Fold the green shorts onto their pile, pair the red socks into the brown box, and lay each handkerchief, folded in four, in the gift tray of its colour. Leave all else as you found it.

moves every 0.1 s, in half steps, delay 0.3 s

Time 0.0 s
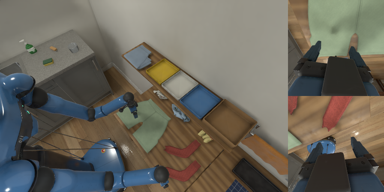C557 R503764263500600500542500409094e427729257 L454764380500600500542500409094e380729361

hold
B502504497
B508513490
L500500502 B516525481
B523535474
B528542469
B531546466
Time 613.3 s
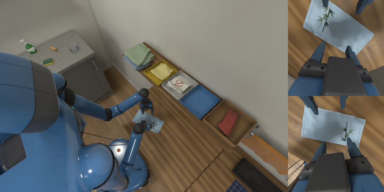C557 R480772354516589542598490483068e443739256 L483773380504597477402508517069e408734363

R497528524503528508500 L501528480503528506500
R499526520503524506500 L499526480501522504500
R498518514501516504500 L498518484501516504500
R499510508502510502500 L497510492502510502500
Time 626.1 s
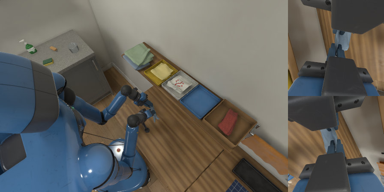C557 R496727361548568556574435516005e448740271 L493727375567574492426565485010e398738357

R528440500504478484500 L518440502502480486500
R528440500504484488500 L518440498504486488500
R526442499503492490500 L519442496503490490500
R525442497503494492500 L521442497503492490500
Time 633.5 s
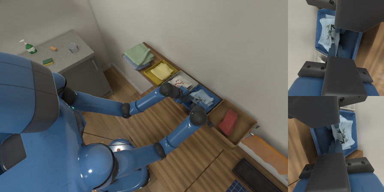C557 R564697355529570565558433546004e501716293 L556697366570570514442567454009e451704354

R500500500500504500518 L500498500498504502513
R500500500500504500500 L498498500498504500500
R500498500500504500500 L498498500500504500500
R500498500
hold
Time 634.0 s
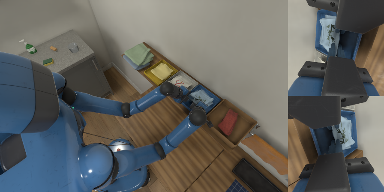C557 R565697355531570564559433545004e501716293 L556696366570571512441566455015e452703355

hold
hold
R496498497 L496496497
R493494495 L495494495
R489490492 L491490493
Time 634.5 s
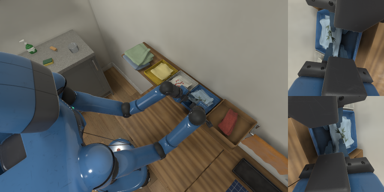C557 R565696355532570564560433544021e500716294 L556696366570571511440566456022e452703355

R487486488 L487486488
R484480486 L484480486
R482476486502500498500 L480478485502500498500
R482476484503500496500 L479476487503500496500
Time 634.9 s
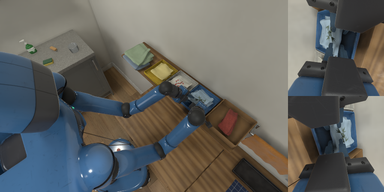C557 R563695354532570564560433544022e500716293 L555695365570571511440566456022e451704355

R484476482503500496500 L479474489503500496500
R486474480503500496500 L479474491503500496500
R488474480503500496500 L479476491503500496500
R489476478505500495500 L477476493505500495500
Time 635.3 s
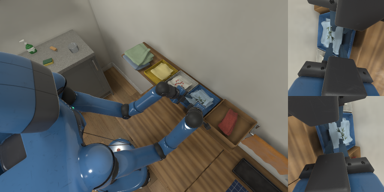C557 R559690350533569565559431543022e501716293 L550690362571569512441568456022e451705353

R487480476505500495500 L474480495505500495500
R487482474505500495500 L472484494505500495500
R487484472505500493500 L471484494505500493500
R490486470505498493500 L470486496505500493500
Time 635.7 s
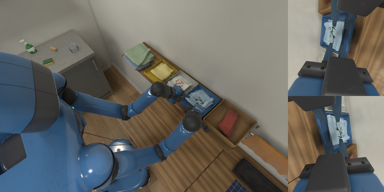C557 R557685345536566567556428541022e502716291 L545685361574566514444571458022e450706351

R494488471505500493500 L470488500505500495500
R495492475505500495500 L474492501505500495500
R495496477503500496500 L480494501
R496498483502500498500 L486498502503500496500
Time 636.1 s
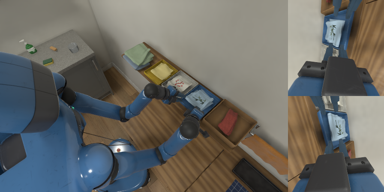C557 R554681339539561569552424538022e501718287 L539681360577562516447576461022e447709350

R497498490502500498500 L490498503
R499498496
hold
hold
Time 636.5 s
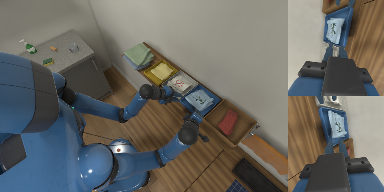C557 R554681335541558570550421536022e500720284 L535680360579559517450578463022e444712350

R496500501 L494498503500498498500
R487500504500498498509 L485498506502498498509
R479498509503498496500 L474498511502498498500
R470498512503498496519 L463498517503498496519
R463498517503498494500 L454498524505498495500
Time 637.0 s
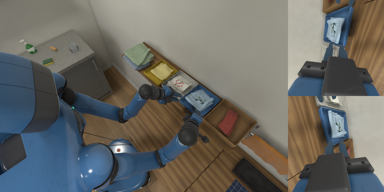C557 R553681334541558571550421536022e500720283 L534680360579558518450579463022e444713350

R461496521503496494509 L450498530505498495526
R460496527503496494500 L451496534505498495500
R460498529503498496505 L453498536504496497506
R462498529502498498500 L455500536502498498500
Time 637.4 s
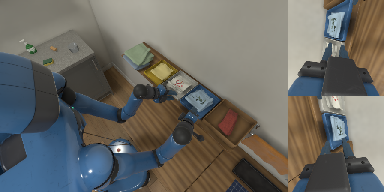C557 R547680337541555572547419535041e496722284 L527680364580556520453581464034e440717351

R462498531502498498506 L455498538500498498505
R461498533 L454500540500498498500
R461498533502500498505 L454500540502500498506
R463498534 L456500541502500498500
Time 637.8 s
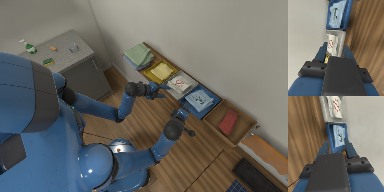C557 R538680343541553574543417535054e491724288 L516680372582553523456583466054e434721355

R465498534500498498500 L458500541
R470500532500498498500 L465498538502498500500
R476500527502498498505 L472498533502498500505
R483500520 L479500521
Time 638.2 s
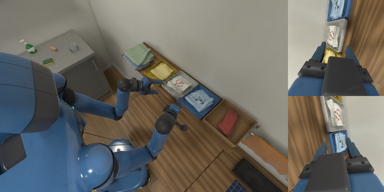C557 R530680351542551575542416534065e486726293 L506680381583551524458584466065e429724360

R488500513 L488500515
L495498505500500498500
L498498502
R500498500
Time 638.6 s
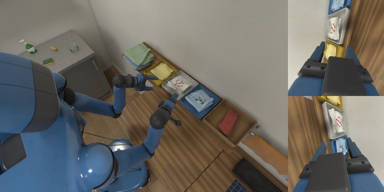C557 R525680357542550576541415534070e482726297 L499679388582551525458585467070e426725365

hold
hold
hold
hold
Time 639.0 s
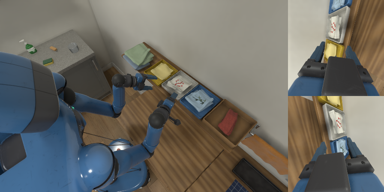C557 R524680357542550576541415534070e482726297 L499679389583550525459585467070e425726365

hold
hold
hold
hold
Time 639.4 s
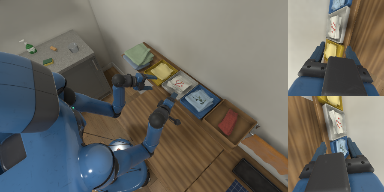C557 R524680357541550576541415534070e482726297 L499679389583550525459585467070e425726365

hold
hold
hold
hold
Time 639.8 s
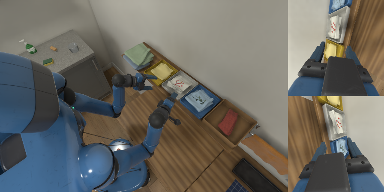C557 R524680357541550576541415534070e482726297 L499679389583550525459585467070e425726365

done
